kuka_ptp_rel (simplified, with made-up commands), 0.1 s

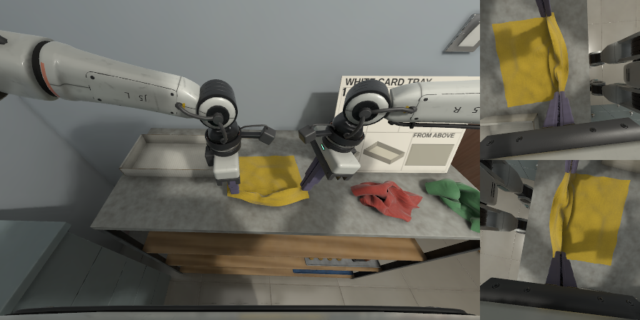R joints 112 49 -117 115 -79 70 -31, 408 -192 951, 0 9 -100, 100 4 0, 2. L joints 108 18 -109 106 -77 68 -4, 394 15 957, 1 -8 -100, -100 -5 0, 2. Torso joints 389. Base. Head 0 49. Camera 148 0 1356, 66 0 -75, 0 -100 0

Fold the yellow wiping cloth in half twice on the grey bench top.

R: PTP_REL {A1 1.60, A2 -1.18, A3 -0.68, A4 -2.02, A5 2.07, A6 0.24, A7 -1.52}
R: GRIP(1.7)
L: PTP_REL {A1 0.41, A2 0.25, A3 0.67, A4 -1.95, A5 1.22, A6 1.27, A7 -2.18}
L: GRIP(1.7)
SET_torso({t1 -4.2})
